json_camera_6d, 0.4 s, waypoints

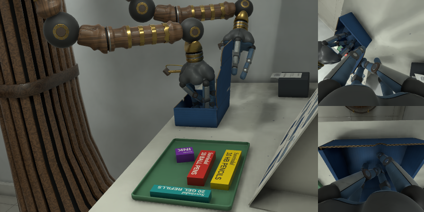R 149 10 1311, 15 92 36, 90 -28 34, 0, tips 0 28 160, 32 5 189, -1 37 191, -28 2 189. L 295 -132 1433, -18 95 -27, 19 30 93, 0, tips 0 -27 161, 32 -5 189, -1 -35 190, -32 -3 190. Base. Camera 1254, -9 -95 -30
{"right": {"position": [0.149, 0.010, 1.311], "rotation": [-0.411, -0.276, 0.869, 0.900, -0.277, 0.337], "gripper": 0.000, "thumb": [0.000, 0.028, 0.160], "index": [0.032, 0.005, 0.189], "middle": [-0.001, 0.037, 0.191], "ring": [-0.028, 0.002, 0.189]}, "left": {"position": [0.295, -0.132, 1.433], "rotation": [-0.965, -0.116, 0.237, 0.193, 0.299, 0.934], "gripper": 0.000, "thumb": [0.000, -0.027, 0.161], "index": [0.032, -0.005, 0.189], "middle": [-0.001, -0.035, 0.190], "ring": [-0.032, -0.003, 0.190]}, "base": [0.000, 0.000, 0.000]}

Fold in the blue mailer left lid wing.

{"right": {"position": [0.146, 0.022, 1.316], "rotation": [-0.421, -0.308, 0.853, 0.898, -0.276, 0.343], "gripper": 0.000, "thumb": [0.000, 0.031, 0.158], "index": [0.032, 0.005, 0.190], "middle": [-0.001, 0.032, 0.190], "ring": [-0.040, 0.007, 0.190]}, "left": {"position": [0.246, -0.124, 1.443], "rotation": [-0.986, -0.149, 0.079, 0.023, 0.348, 0.937], "gripper": 0.000, "thumb": [0.000, -0.029, 0.159], "index": [0.032, -0.005, 0.189], "middle": [-0.001, -0.030, 0.189], "ring": [-0.032, -0.003, 0.190]}, "base": [0.000, 0.000, 0.000]}
